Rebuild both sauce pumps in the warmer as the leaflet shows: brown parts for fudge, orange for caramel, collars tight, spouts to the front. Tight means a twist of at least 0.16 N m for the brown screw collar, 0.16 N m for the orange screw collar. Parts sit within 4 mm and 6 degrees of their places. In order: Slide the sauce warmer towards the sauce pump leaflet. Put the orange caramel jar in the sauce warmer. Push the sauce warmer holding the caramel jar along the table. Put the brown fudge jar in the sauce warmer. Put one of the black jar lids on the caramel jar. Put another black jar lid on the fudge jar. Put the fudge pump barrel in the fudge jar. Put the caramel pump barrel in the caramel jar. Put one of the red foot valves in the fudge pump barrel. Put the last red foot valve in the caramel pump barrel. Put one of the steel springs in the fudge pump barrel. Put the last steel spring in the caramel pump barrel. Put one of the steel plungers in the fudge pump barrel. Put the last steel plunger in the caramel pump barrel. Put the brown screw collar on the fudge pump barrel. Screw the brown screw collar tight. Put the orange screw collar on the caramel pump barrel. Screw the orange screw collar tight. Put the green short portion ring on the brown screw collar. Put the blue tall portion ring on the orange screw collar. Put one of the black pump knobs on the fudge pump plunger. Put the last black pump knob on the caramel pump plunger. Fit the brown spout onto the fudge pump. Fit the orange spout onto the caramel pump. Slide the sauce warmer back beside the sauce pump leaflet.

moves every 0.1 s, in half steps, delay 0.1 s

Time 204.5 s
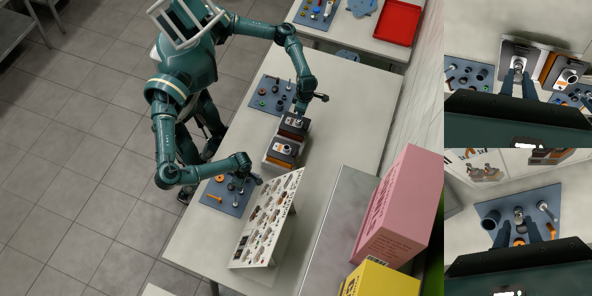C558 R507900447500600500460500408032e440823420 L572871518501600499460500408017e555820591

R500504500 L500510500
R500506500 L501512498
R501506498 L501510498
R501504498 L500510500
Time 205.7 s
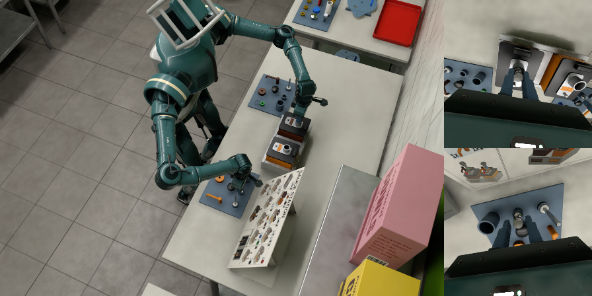C558 R507903446500600500460500408032e440825421 L572877518501600499460500408017e555823591

hold
hold
R500500500500500500468 L500500500500500500515
L500500500500500500511
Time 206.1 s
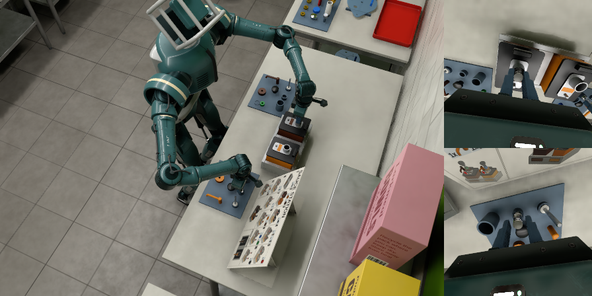C558 R507903446500600500460500408029e440825421 L573878518501600499460500408021e555823591

hold
hold
hold
hold
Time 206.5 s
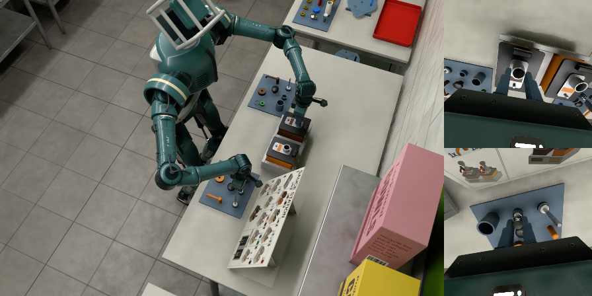C558 R507903446500600500460500408017e440825421 L573878518501600499460500408028e555823591

R500486500 L500486500
R500470500 L499474506500500500496
R501448503 L497474532
R506430505 L498484562
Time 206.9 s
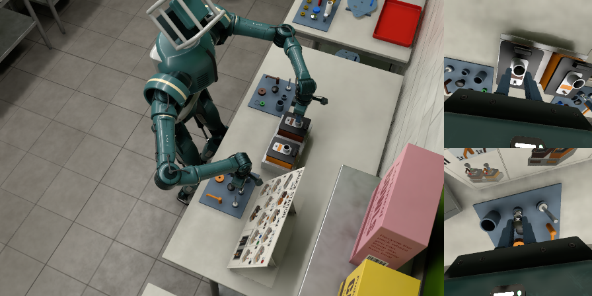C558 R507897446500600500460500408017e439823420 L572874520501600499460500408024e555822594

R517420515 L498498580499500502500
R529420526e531474500 L499512587
R540426532499498502500 L499514589
R545432534 L497512590
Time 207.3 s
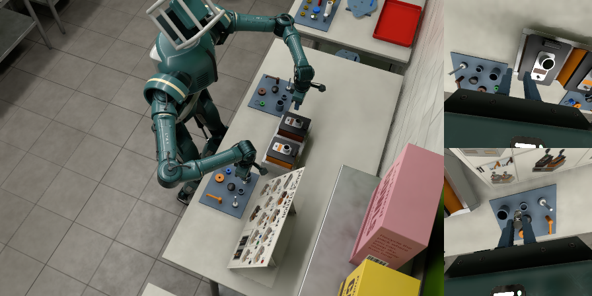C558 R513879451500600499461499408017e445817420 L572875539501600499460499408024e555823613

R548438538 L496512592502500501500
R553446541 L498512593
R561458544 L500512592
R568468548 L501512590
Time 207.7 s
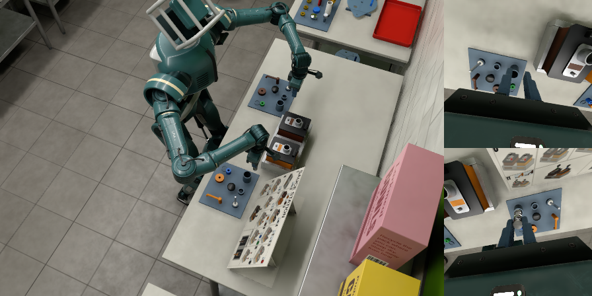C558 R525867460499600499461499408017e460815424 L571878560501600499460499408024e549823632

R570476551 L498512589
R572480552 L495510589
R573488555e575488547 L497510590
R575494556 L498514589e454486564
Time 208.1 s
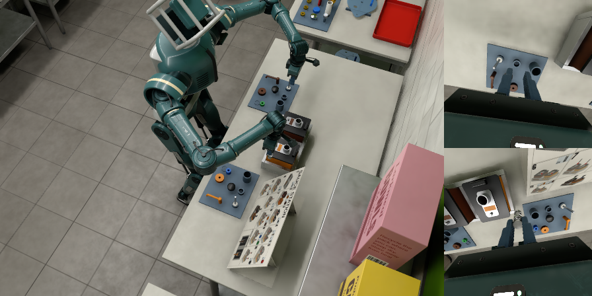C558 R541863472499600499461499408017e478813433 L571880580500600499460499408024e540820648

R572502552e567496554 L499534573
R566508547 L498552553
R550504534 L502546532
R528508521 L502534514
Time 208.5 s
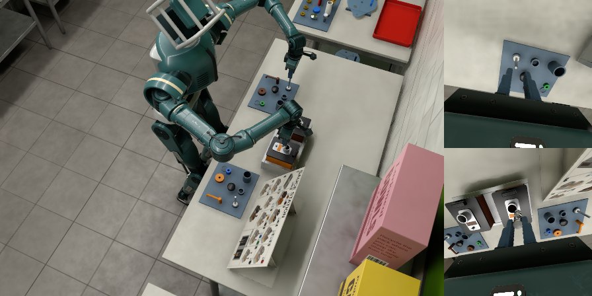C558 R555863482499600499461499408017e490812445 L571889592500600499460499408024e533820656

R513504509 L501518503
hold
R500500500
hold
hold
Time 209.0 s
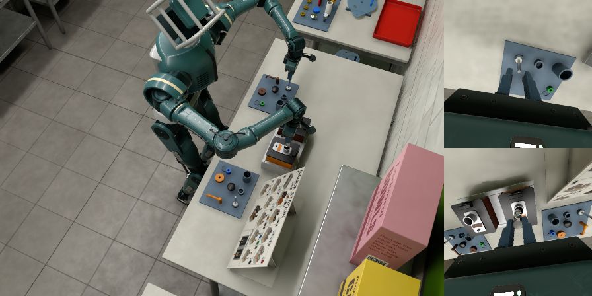C558 R557864484499600499461499408017e492812446 L571891593500600499460500408024e533821656

R497504496 L499504497
R496506496 L500508496
R497508496 L500508496
R500510500 L499506497
R500512500 L498506499
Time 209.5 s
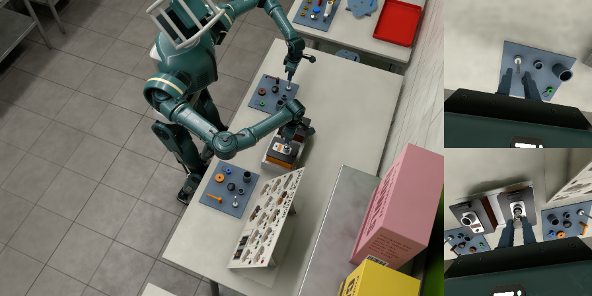C558 R556865483499600499461499408017e491813445 L571893592500600499460500408024e534821655

R500510500 L500508500
R500510500 L500508500
R499512502 L500506500
R497512501 L500506500
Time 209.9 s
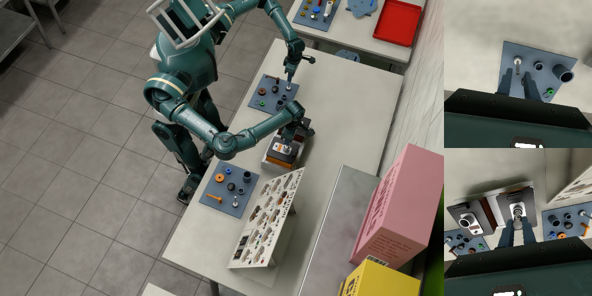C558 R556868483499600499461499408017e491814446 L571894592500600499460500408024e534822655

R498510499 L500508500
R500510500 L500508500
R500512500 L500506500
R500512500 L500506500
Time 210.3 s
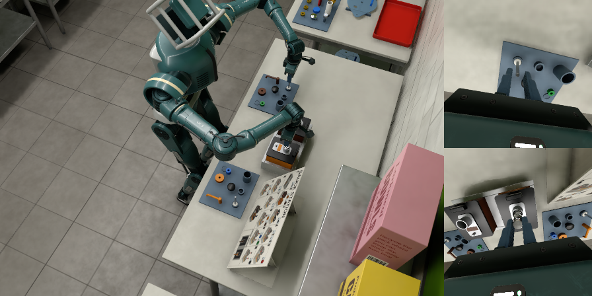C558 R556870483499600499461499408017e491816445 L571896592500600499460500408024e534822655

R500510500 L500506500
R500510500 L500506500
R500512500 L500506500
R500512500 L500508500
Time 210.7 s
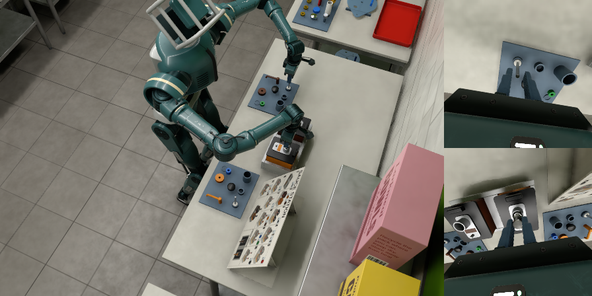C558 R556873483499600499461499408017e491817446 L571897592500600499460500408024e534823655

R500512500 L500508500
R500510500 L497508501
R502510501 L497508501
R502512501 L500506500
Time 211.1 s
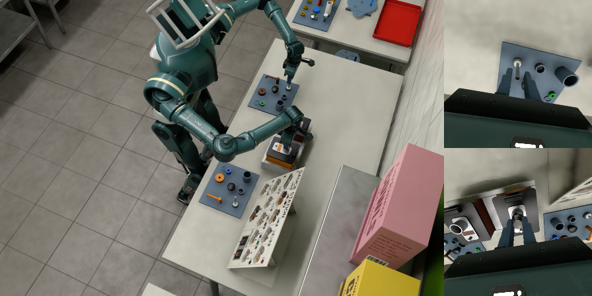C558 R556875483499600499461499408017e491818446 L570899592500600499460500408024e534823654

R500512500 L501506498
R500512500 L500508500
R500510500 L500506500
hold
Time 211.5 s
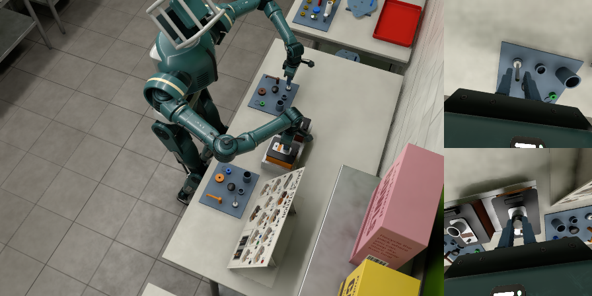C558 R556878483499600499461499408017e491819446 L571900592500600500460500408024e534824654

hold
hold
R498500499500500500514 L500500500500500500476
R498500499500500500509
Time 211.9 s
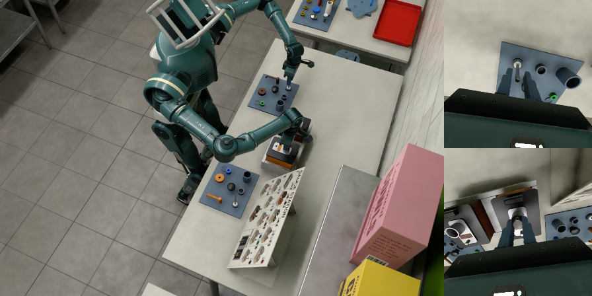C558 R556878483499600499461499408023e491819446 L571900592500600499460500408018e534824654

R500500500
hold
hold
hold
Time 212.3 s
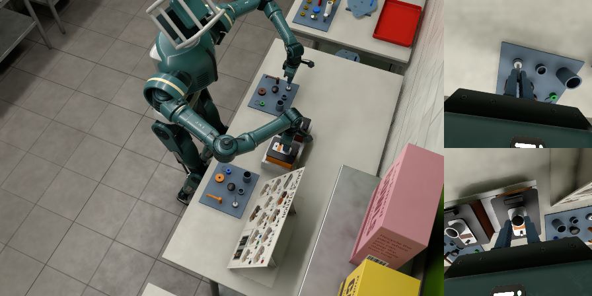C558 R556878483499600499461499408026e491819446 L571900592500600500460500408006e534824654

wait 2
R500488500 L500484500
R497476496500500500503 L500466500
R481474484 L499442497
R464480468500500500496 L502424492
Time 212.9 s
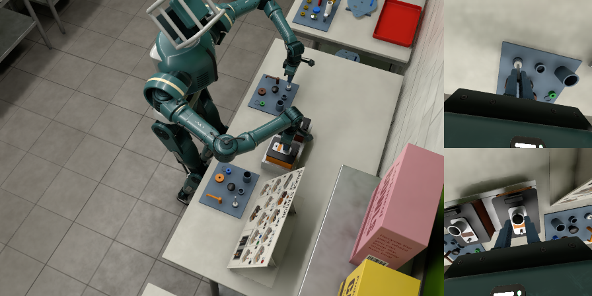C558 R556875482499600499461499408029e489817444 L571895592500600499460500408006e534822655

R450492452 L503416477
R442506446 L500418460
R439512444 L499424448
R438512441 L500430442
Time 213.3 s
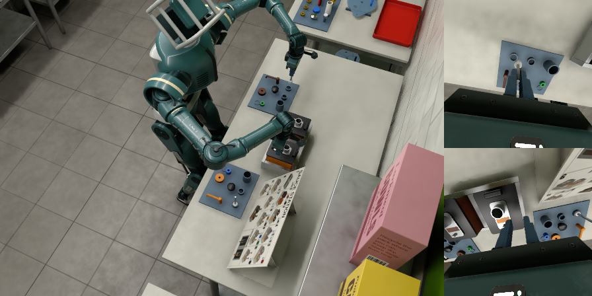C558 R544874472500600499461499408024e477817433 L571877585500600499460500408006e538819651

R438512441 L502436434e541484449
R440512442 L504444426
R439510444e427494467 L504458417
R439508444 L503472410e540496422
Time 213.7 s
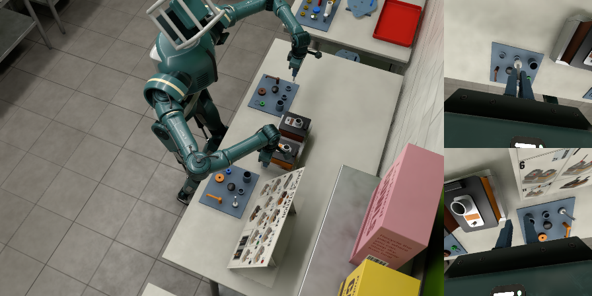C558 R530877459500600499461499408024e461818425 L571864570500600500460500408006e547815638

R440510445500500500500 L501482406
R440512445 L499488405
R439508444 L503484405
R439508444 L503484410
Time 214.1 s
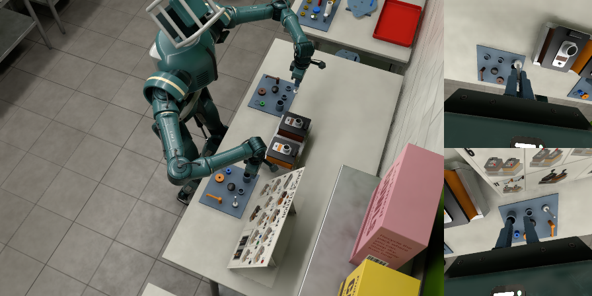C558 R517879447500600499461499408024e444816420 L572860549500600500460500408006e554816619

R440510445 L503488410
R444514447 L503494410
R453532456 L501504409
R467550468 L501510415
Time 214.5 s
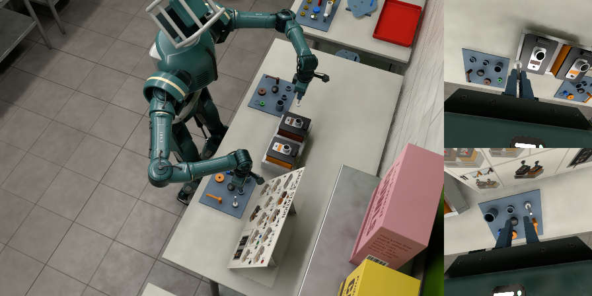C558 R504882435500600499461500408024e430815419 L572858529500600500460500408006e556814599

R483546480 L499508439
R493532492 L500504464
R496516498500500500500 L501502485
L500502496
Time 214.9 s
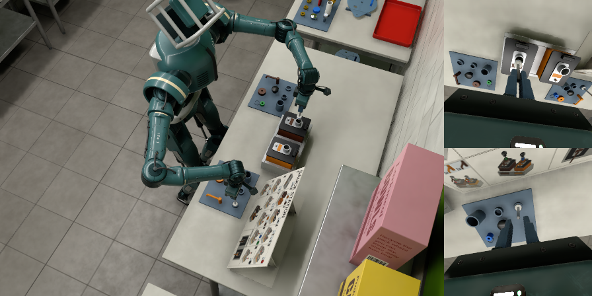C558 R501890432500600500461499408024e429817420 L572859517500600500460500408006e555814590

hold
hold
hold
R503504499 L502504501
R503510499 L501510503
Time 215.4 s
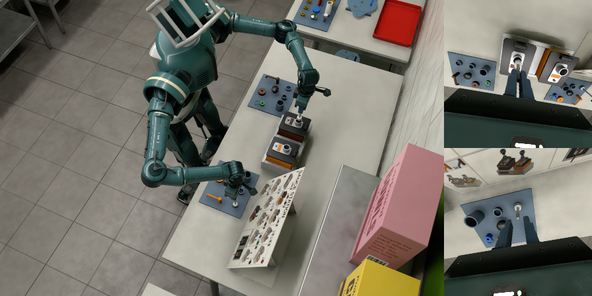C558 R501891431500600500461500408024e429817420 L572860517500600499460500408006e555815590

R502512501 L501512503
R500508500 L499512502
R500508500 L499512502
R500508500 L499512502
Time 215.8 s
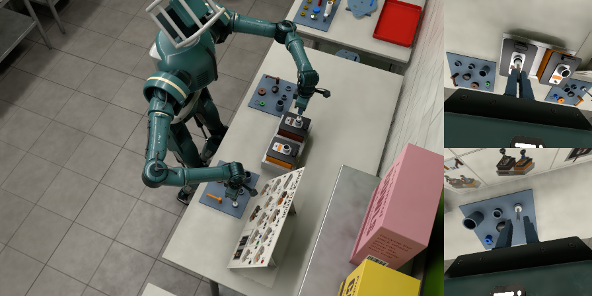C558 R501893432500600500461500408024e429818420 L572863517500600499460500408006e555816590

R500508500 L500510500
R500506500 L500510500
R500506500 L500512500
R500508500 L500512500
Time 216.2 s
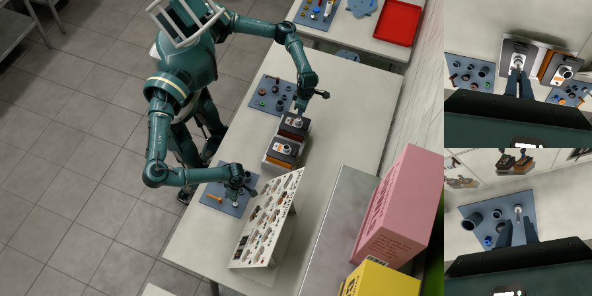C558 R501895432500600500461500408024e430818420 L572865518500600499460500408006e555817590

R500508500 L500512500
R500508500 L500510500
R500508500 L500510500
R500508500 L502512501
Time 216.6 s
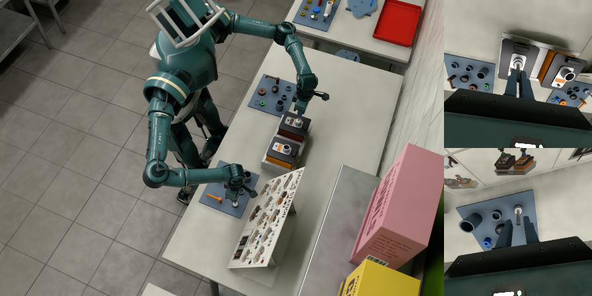C558 R501897432500600500461500408024e430819420 L572868518500600499460500408006e555818591

R500508500 L502512501
R501508498 L500510500
R501508498 L500510500
R500508500 L500512500
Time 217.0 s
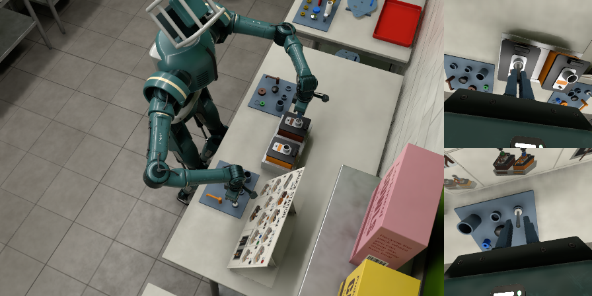C558 R501898431500600500461500408024e430819420 L572870518500600499460500408006e555820591

R500508500 L500512500
R500508500 L500510500
R500508500 L500510500
R499508502 L500512500
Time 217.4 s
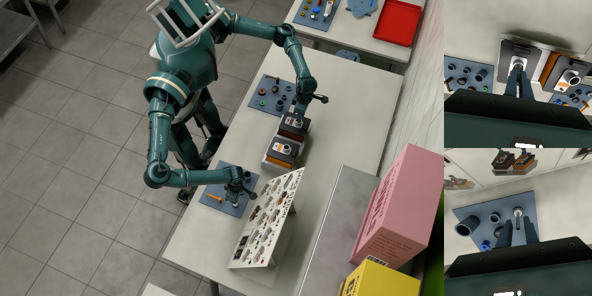C558 R501900431500600500461500408024e431820420 L572872518500600499460500408006e555820591

R500498500 L500500500
hold
hold
hold
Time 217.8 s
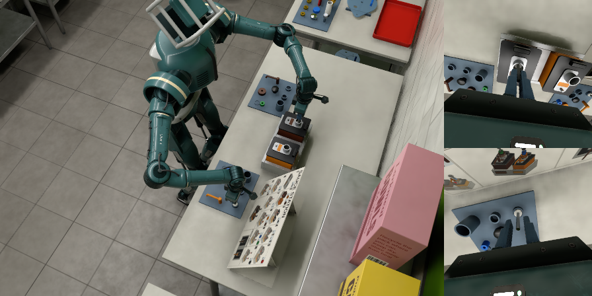C558 R501900431500600500461500408024e431820420 L572872518500600499460500408006e555820591

hold
hold
R500500500500500500476 L500500500500500500517
hold
hold
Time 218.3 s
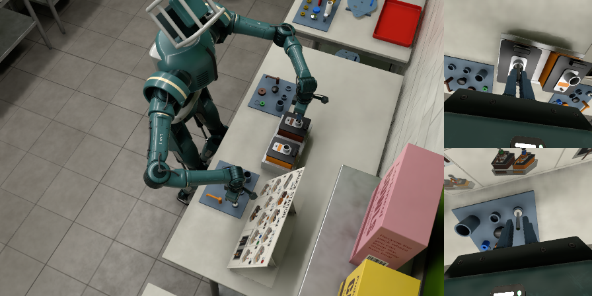C558 R501900431500600500461500408011e431820420 L572872518500600499460500408017e555820591

hold
hold
hold
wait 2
R500488500 L500486500
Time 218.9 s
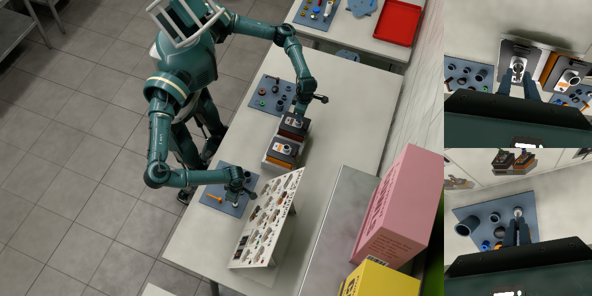C558 R501900431500600500461500408006e431820420 L572872518500600499460500408023e555820591

R500472500 L500470500500500500530
R500450500 L496446507
R503432504 L491432518
R513422513 L477452545
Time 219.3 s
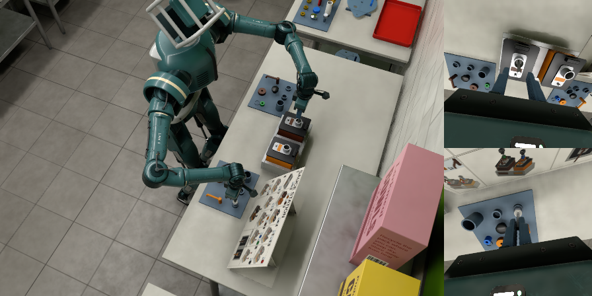C558 R501890432500600500461500408006e429817420 L571861519501600499460500408046e556816592

R523422525 L465484570
R532428534 L458506582
R538432540 L458518582
R543438540 L459528580
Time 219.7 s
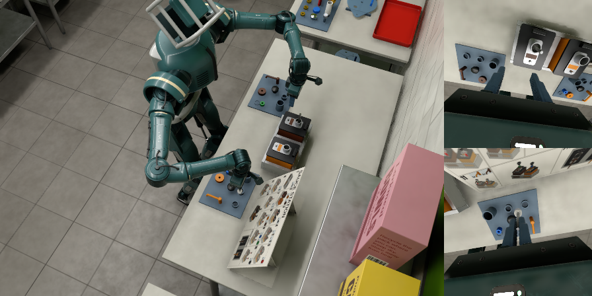C558 R508873438500600500461500408006e435815419 L563861536501600499460499408053e556817610

R548446538 L461536577
R553456542500502500500e566486507 L462546575
R555468550 L465552570
R560476555 L464556567
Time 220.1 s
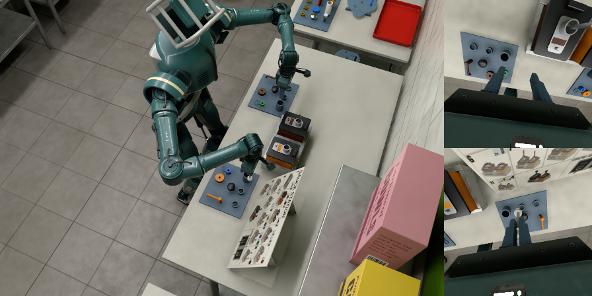C558 R519863448500600499460499408006e449812421 L555870552501600499460500408053e551822627

R563484557 L462558566
R563488557 L462558566
R561488556 L466556563
R560488558 L465556565
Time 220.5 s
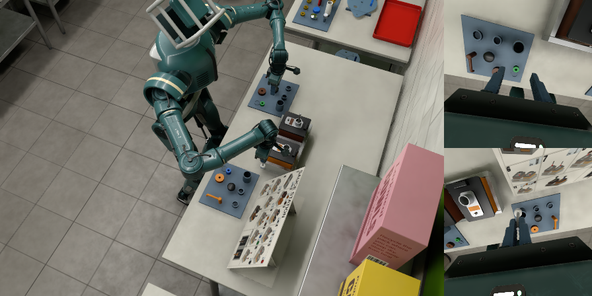C558 R533860461499600500460499408006e466812427 L547883567501600499460500408053e543825642

R560488559 L465556565
R560490559 L463558564e456492556
R561494560 L465558561
R560502558 L473564549
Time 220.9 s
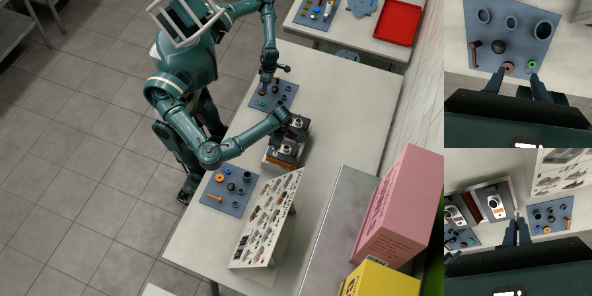C558 R546858474499600500460499408006e482810436 L539896581500600499460500408053e534824654

R557510551 L481568533
R544510538 L491556518
R524508523 L496536507
R511504510 L496518503
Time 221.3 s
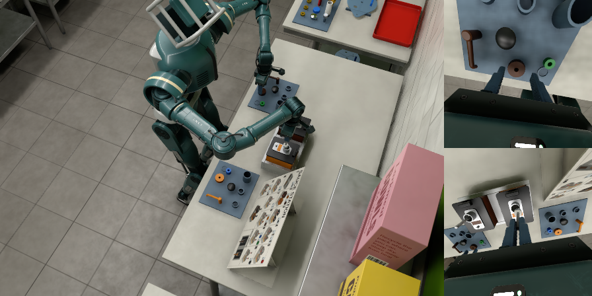C558 R556860482500600500460499408006e490811444 L536907586500600499460500408053e531827656

hold
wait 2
R500500500 L502500501
R500504500 L504504502
R501508498 L505508503
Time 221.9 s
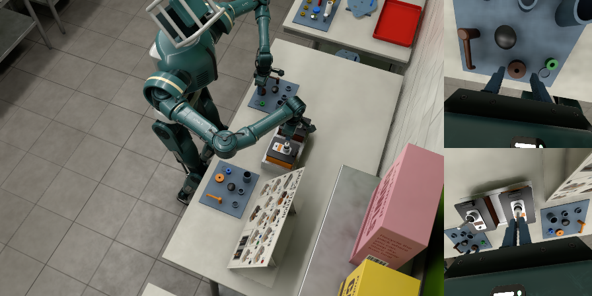C558 R556860483500600500460500408006e491811445 L536909586500600499460500408053e531827656

R501510498
R500512500 L500504500
R500512500 L498506499
R500510500 L499506502
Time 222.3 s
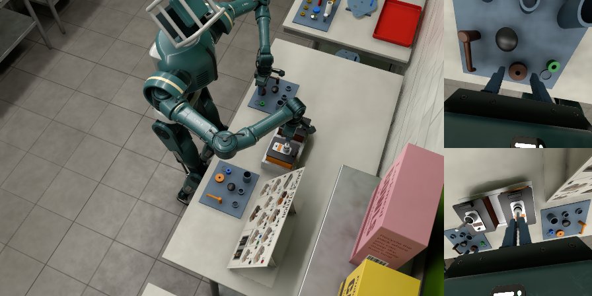C558 R556863483500600500460500408006e491812445 L537910586500600500460500408053e531828656

R500510500 L499504502
R498510499 L502504501
R498510499 L502506501
R500512500 L500506500
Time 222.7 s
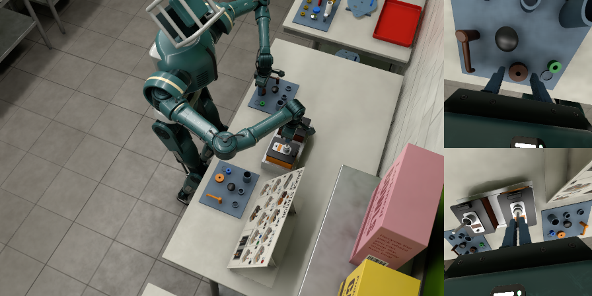C558 R556865483500600500460500408006e491814445 L537911586500600499460500408053e531828656

R500512500 L497506501
R499510502
R499510502 L500504500
R500512500 L502506501
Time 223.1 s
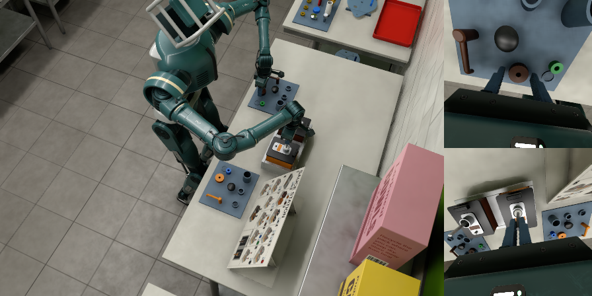C558 R556867483500600500460500408006e491815445 L537912587500600499460500408053e531829656

R500512500 L500506500
R500510500 L500504500
R500510500 L500504500
R501512498 L500504500
